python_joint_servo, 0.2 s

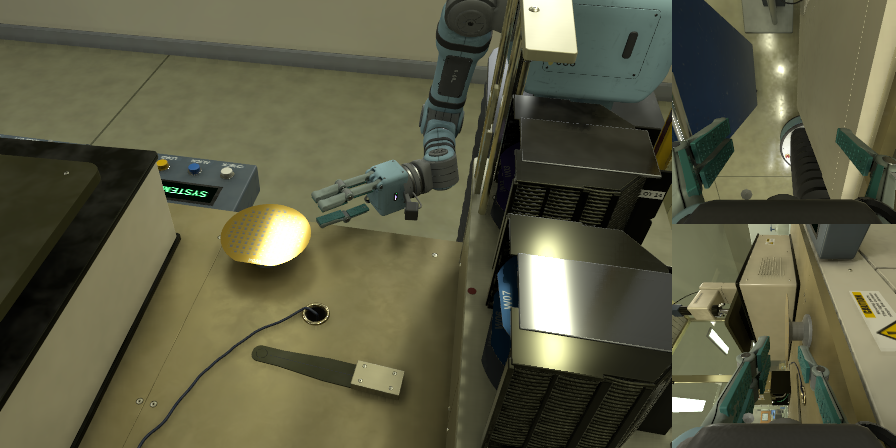R joints -19 6 126 -71 -58 159, 350 -411 53, 61 -79 -3, -2 2 -100, 36. L joints 65 0 44 0 -109 0, 552 212 23, 0 0 -100, 0 -100 0, 120. Torso joints 354. Camera 1085 -235 724, -71 -16 -68, -20 98 -1
right.servo_j([-0.328, 0.098, 2.196, -1.247, -1.007, 2.769])
right.gripper.move(0.036)
left.servo_j([1.130, 0.000, 0.774, 0.000, -1.904, 0.001])
left.gripper.move(0.120)
torso.move(0.354)

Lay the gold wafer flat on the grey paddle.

right.servo_j([-0.318, 0.118, 2.186, -1.231, -1.019, 2.771])
left.servo_j([1.131, -0.001, 0.771, 0.000, -1.903, 0.001])
